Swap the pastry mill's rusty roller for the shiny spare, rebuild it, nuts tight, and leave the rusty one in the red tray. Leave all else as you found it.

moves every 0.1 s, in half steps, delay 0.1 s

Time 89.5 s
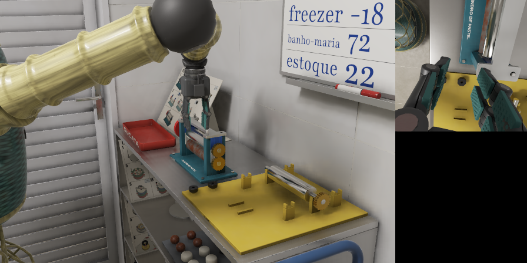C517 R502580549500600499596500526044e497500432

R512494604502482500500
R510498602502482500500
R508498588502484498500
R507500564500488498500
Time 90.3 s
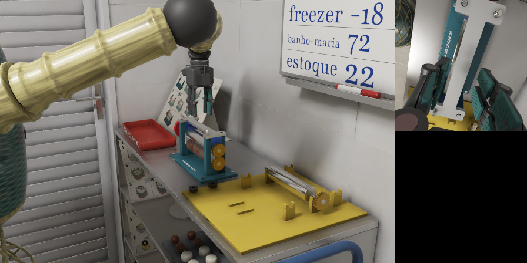C517 R505579575500600500591501542044e498501458

R500512500
R500526500
R500540500
R500546500
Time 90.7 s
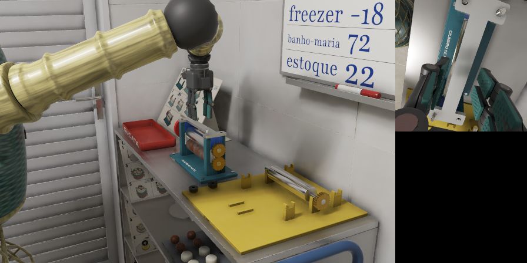C517 R505584575500600500591500542044e499503458

R498536500
R498522500
R498510500
hold
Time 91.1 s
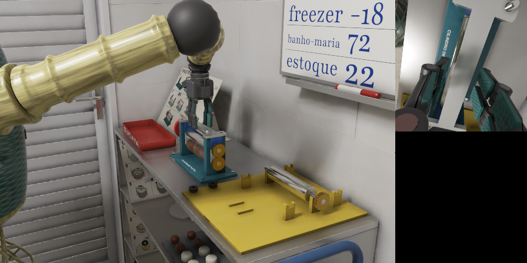C517 R505590575500600500591500542044e500506459

hold
R500500500500500500473
hold
hold
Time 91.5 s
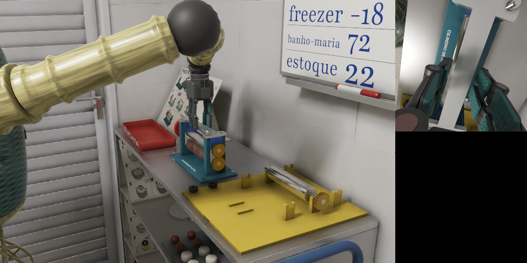C517 R505590575500600500591500542027e500506459

hold
hold
hold
R498482502
R498466502
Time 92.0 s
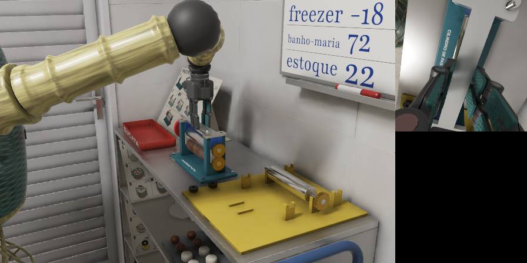C517 R505589575500600500591501542028e500505459

R498456500
R500458500
R500472500
hold
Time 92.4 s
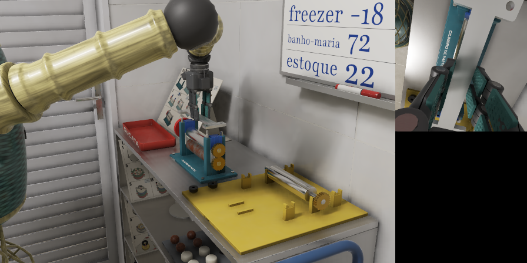C517 R505581575500600500591500542028e499502458

hold
hold
R504492484
R511486464
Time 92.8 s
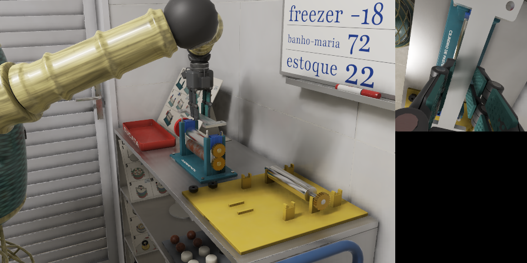C517 R505581574500600500591500542028e499502456

R519486432
R528490406
R532492395
R532492393e494514396
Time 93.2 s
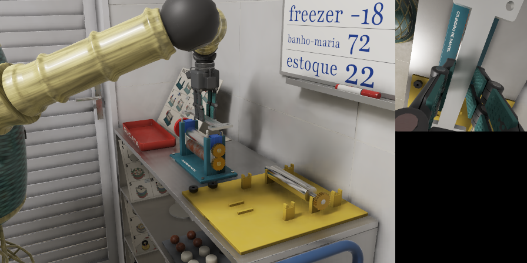C517 R511579555500600501591500542028e498502438

R532492395e490518398
R532492397
R532500397
R532510395
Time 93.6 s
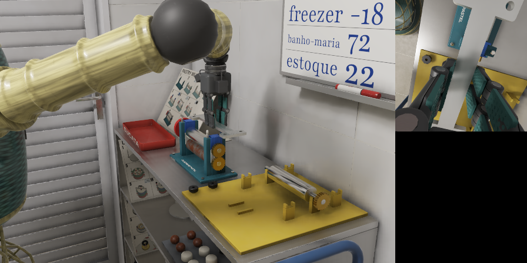C517 R518578533500600501591500542028e495506416

R530526399
R528542406
R526560416
R523572422
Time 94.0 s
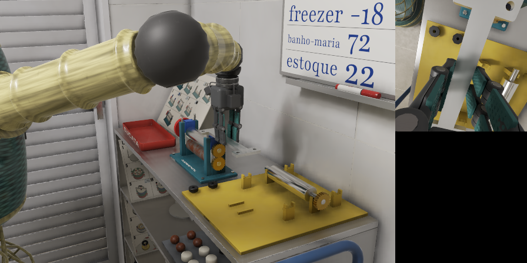C517 R525588512500600500591500542028e491513398

R521576426e485550440
R521578430
R519582436
R515584444
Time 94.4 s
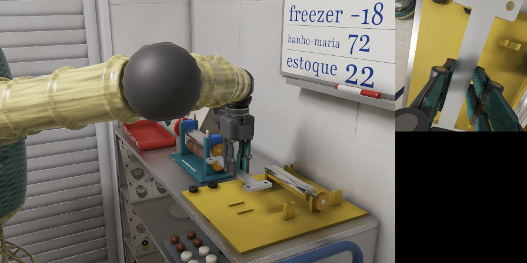C517 R530606496499600500591501542028e488523387

R509580466
R502570486
R500548498
R498528500
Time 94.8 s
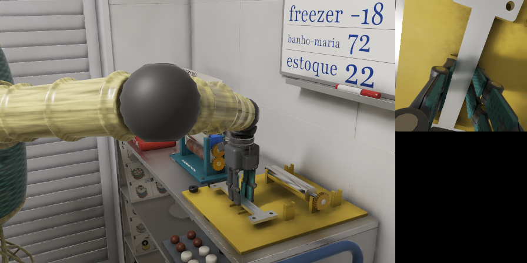C517 R531622491499600500591501542028e489528385

R498508502
hold
hold
R498502500500500500516
